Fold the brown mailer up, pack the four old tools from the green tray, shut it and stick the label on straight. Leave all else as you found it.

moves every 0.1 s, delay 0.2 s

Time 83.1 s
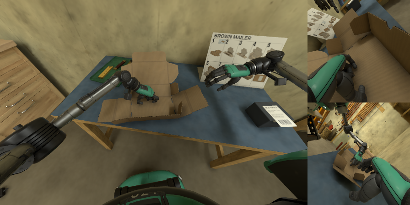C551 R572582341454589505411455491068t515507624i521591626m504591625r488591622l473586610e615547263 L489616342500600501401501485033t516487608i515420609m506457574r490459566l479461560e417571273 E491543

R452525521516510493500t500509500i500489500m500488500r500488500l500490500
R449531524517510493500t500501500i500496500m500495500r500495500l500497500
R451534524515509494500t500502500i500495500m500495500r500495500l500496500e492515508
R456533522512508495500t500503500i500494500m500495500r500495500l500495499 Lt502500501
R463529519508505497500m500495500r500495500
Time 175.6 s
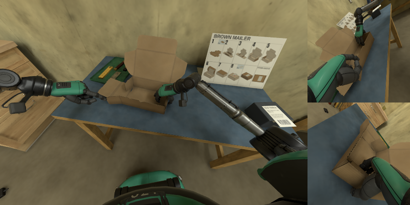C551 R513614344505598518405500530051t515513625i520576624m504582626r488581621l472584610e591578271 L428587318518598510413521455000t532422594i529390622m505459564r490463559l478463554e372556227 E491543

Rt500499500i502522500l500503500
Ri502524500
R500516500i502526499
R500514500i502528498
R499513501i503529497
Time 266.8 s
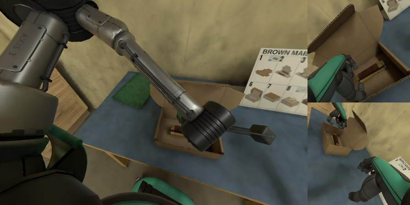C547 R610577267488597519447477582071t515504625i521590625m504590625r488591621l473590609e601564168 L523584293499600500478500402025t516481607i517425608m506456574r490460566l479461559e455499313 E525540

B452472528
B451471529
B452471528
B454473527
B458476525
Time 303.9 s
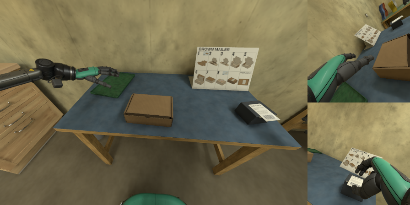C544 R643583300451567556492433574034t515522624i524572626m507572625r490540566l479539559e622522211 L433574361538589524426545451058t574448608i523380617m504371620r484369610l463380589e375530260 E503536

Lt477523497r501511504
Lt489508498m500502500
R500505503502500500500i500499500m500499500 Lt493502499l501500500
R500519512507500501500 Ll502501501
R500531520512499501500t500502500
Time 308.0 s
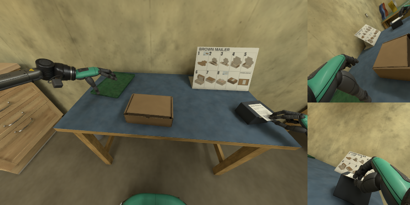C544 R642601322448551568493418556000t515540624i524551626m506557626r490541557l479540552e620552232 L434574361538589524426545451096t515510624i521395625m504395625r488395622l473399604e375530261 E503536

R502475493t502510497m500496499r500502499l500501499 L529511502499506503500i500510499m500512500r500512500l500510503
R500469498t502507498i499494498m500498500 L529511502499506503500i500510500m500512500r500512500
R499464503m500498499 L529511503499506503500t500496498i500513500m500512500r500512500l500509501
R496460506 L529511503499506503500t500491500i500513500m500512500r500512500l500511501
R492459508 L529511503499506503500t500495500i500505500m500505500r500505500l500506500
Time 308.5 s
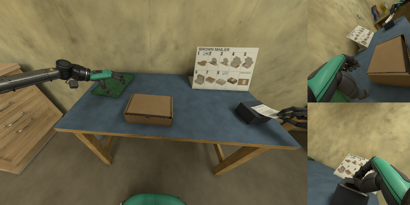C544 R642590320448552568492418557000t515540624i524549625m506553625r490543556l478542551e623543226 L447579362536591519419540458067t515496624i521414625m504415625r488414622l473412609e380530268 E503536

R477468508500501500500 L529510503498506503500t500495500i500505500m500505500r500505500l500505500
R461481509500503500500 L529510502499506503500t500496500i500505500m500505500r500505500l500504500
R447493508500504500500t502509497 L520507502499504502500t500495500m500505500r500505500l500505500
R441497508500504500500t502510496i498494497m499496498e498485482 L509503501500502501500t500495500i500505500m500505500r500505500l500505500
R438499507500504500500t502512496i497493497e498492484 L501500500t500495500i500505500m500505500r500505500l500505500
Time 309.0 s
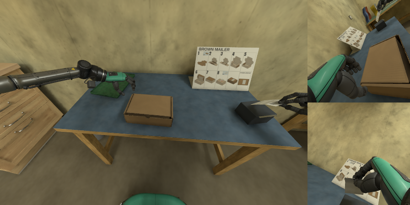C544 R631575324450552569494418557000t515540624i524549625m506553625r490543556l478542550e623531217 L462585363533594513413535466046t515488624i521427625m504426625r488425622l473423609e388531278 E503536

R437499508500503500500m500495498e499497491 Lt500495500i500505500m500505500r500505500l500505500
R437499508500503500500 Lt500495500i500505500m500505500r500505500l500505500
R438499508500503500500 Lt500495500i500505500m500505500r500506500l500505500
R438500507500504500500i498492496m499496498 Lt500495500i500505500m500505500r500505500l500505500
R438500507500504500500t503510497i499492497 Lt499495500i500505500m500505500r500506500l500505500
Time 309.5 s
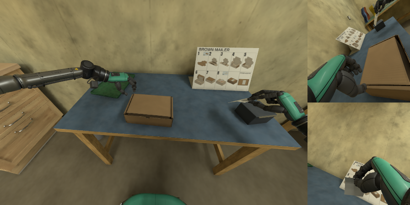C544 R600575329456552573498418557000t514540624i523550625m507553625r490543556l478542550e623527211 L463585363532594512412535467031t515480624i521434625m504434625r488433622l472431609e390531279 E503536

R438499507500503500500t503511496 Lt499495500i500505500m500505500r500506500l500505500
R438498508500503500500 Lt500495500i500505500m500506500r500506500l500505500
R438498508501504500500t502510496 Lt500494500i500505500m500506500r500506500l500505500
R438499508501504499500t502507497i497494497m500498499 Lt500494500i500506500m500506500r500506500l500505500
R439499508500504499500 Lt500494500i500506500m500506500r500506500l500505500
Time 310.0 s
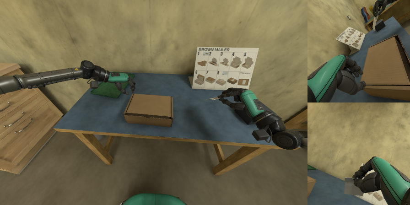C544 R570574334461551576503418557000t515540624i524549625m506553625r490543556l478542550e623532217 L463585363532594512412535467015t515473625i521442626m504442626r488442622l472439609e390531279 E503536

R439499509500504500500t503508498i498495498 Lt500494500i500505500m500505500l500505500
R439499509501505500500t503509498 Lt500494500
R439498509501505500500e481534551 Lt500494500
R439498508500504500500e474532553 Lt500494500
R439498508500504499500e467531553 Lt500494500
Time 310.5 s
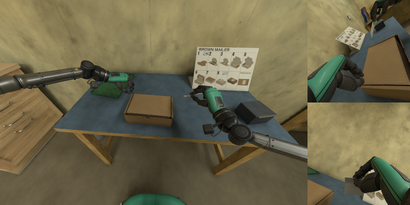C544 R539574339467551579507417556000t515540624i524549625m506554625r490543556l478542550e620547236 L463585363532594512412535467000t515463625i521449626m504449626r488449622l472446609e390531279 E503536

R439499509500504499500e459532551 Lt500494498i500504499m500501499
R440498509501505500500e453530548 Lt501490496i499506497m500502498
R440499509500505501500i498493497e447527544 Lt501487495i499509497m500503498
R440499508500504500500t503510496i497492496m500496498e444523539 Lt503478490i499512494m500505497
R457498505500503500500t502508497i498493497m500497499e459514525 Lt504476489i499513494m500506497
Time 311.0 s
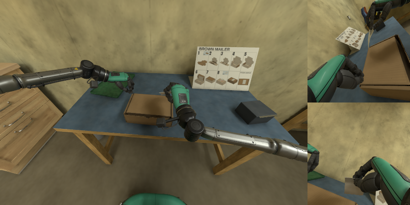C544 R509574344473551582511417555000t515540624i524549625m506554625r490543556l478542550e603563262 L463585363532594512412535467000t514459624i521450625m504451625r488449622l472447609e389531279 E503536

R481499501t503510496m500496498
Rt503511496i498492497 Li497513494
R502500499t502507498i498494498m500497499
hold
hold
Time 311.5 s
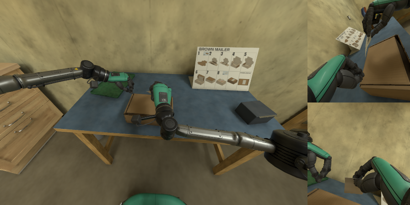C544 R495573346476551583513417555000t515540624i524549625m507554625r490543556l478542550e587569273 L463585363532594512412535467000t514454623i522449626m503452624r488449622l472447609e390531279 E503536

Rt503508497i498494497m499498499 L499500500
R500500500
R500500500 L500499500
hold
hold
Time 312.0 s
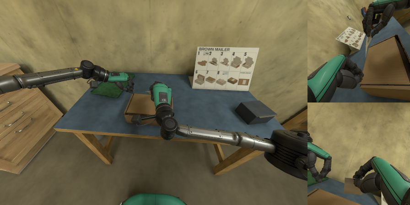C544 R495574346476551583513417555000t515540624i523549625m506554625r490543556l478542550e587569272 L463585363532594512412535467000t514454623i521449626m503452624r488449622l472447609e390531279 E503536

R501511497503500506500 L500500500
R501522493507501512500
R501528490509502513500
R499524490511503510500
R499521490512503506500
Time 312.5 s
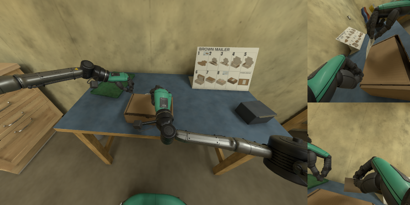C544 R495579344472543586522416550000t515540624i523549625m506554625r490543556l478542550e586573270 L463585363532594512412535467000t514454623i521449626m503452624r488449622l472447609e390531279 E503536

R499520491512502503500e489512497
R499518492512501501500e491508499
R499516493511501499500
R499510495507500499500
hold
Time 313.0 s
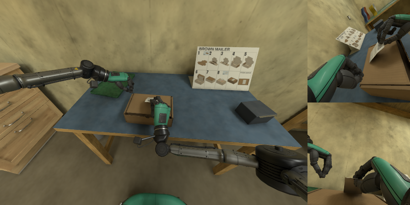C544 R495588340472522593529409531000t515540624i523549625m506554625r490543556l478542550e581580267 L463585363532594512412535467000t514454623i521449626m503452624r488449622l472447609e390531279 E503536

hold
hold
hold
R501499500
hold
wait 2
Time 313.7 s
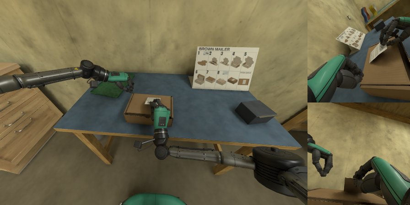C544 R495589339472519594528408527000t515540624i523549625m506554625r490543556l478542550e580581267 L463585363532594512412535467000t514454623i521449626m503452624r488449622l472447609e390531279 E503536

L521501498
L541503496
L554504495
L552503495
L550504495
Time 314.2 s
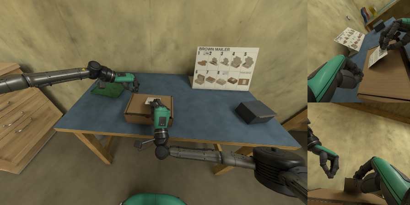C544 R495589339472519594528408527000t515540624i523549625m506554625r490543556l478542550e580581267 L473586362532594512412535467000t514454623i521449626m503452624r488449622l472447609e392530282 E503536

L545507495
L534514496
L521519497
L510519498
L504515499
